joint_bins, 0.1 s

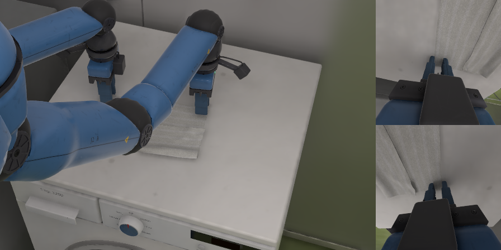R joints 9 42 53 0 -95 -109, 661 -307 869, 0 0 -100, 99 17 0, 20. L joints -29 54 29 0 -83 -52, 629 -84 868, 0 0 -100, -99 -17 0, 20. Torso joints 686. Camera -246 -562 1820, 65 21 -73, 31 -95 1

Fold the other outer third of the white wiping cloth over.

128 128 127 128 129 128 53 128 129 126 128 130 128 55 128
